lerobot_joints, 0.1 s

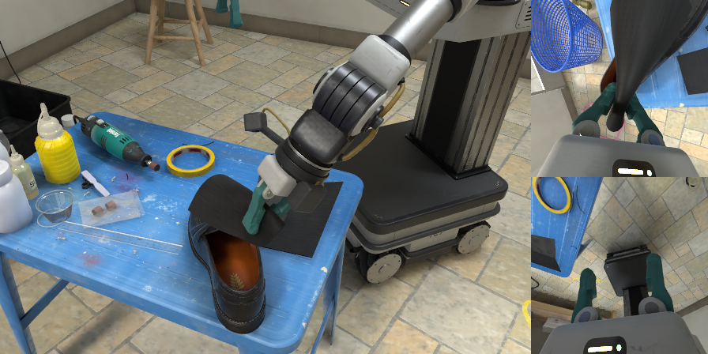R joints -17 39 4 87 -3 55 22, 505 -18 728, 0 0 -100, 0 -100 0, 72. L joints 46 78 32 45 -11 38 -118, 632 465 630, 52 -8 -85, -85 -18 -50, 1. Torso joints 435. Camera 800 888 1051, -31 -73 -61, -93 38 1
{"right_j1.pos": -17.0, "right_j2.pos": 38.7, "right_j3.pos": 3.9, "right_j4.pos": 86.5, "right_j5.pos": -3.0, "right_j6.pos": 54.9, "right_j7.pos": 21.7, "right_grip.pos": 100, "left_j1.pos": 45.6, "left_j2.pos": 78.4, "left_j3.pos": 32.4, "left_j4.pos": 45.2, "left_j5.pos": -10.9, "left_j6.pos": 37.6, "left_j7.pos": -117.7, "left_grip.pos": 2, "t1.pos": 435.3}

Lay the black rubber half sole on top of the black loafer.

{"right_j1.pos": -17.0, "right_j2.pos": 38.6, "right_j3.pos": 3.9, "right_j4.pos": 86.5, "right_j5.pos": -3.0, "right_j6.pos": 54.9, "right_j7.pos": 21.7, "right_grip.pos": 100, "left_j1.pos": 45.6, "left_j2.pos": 78.7, "left_j3.pos": 32.5, "left_j4.pos": 45.0, "left_j5.pos": -10.8, "left_j6.pos": 37.6, "left_j7.pos": -117.9, "left_grip.pos": 0, "t1.pos": 435.3}
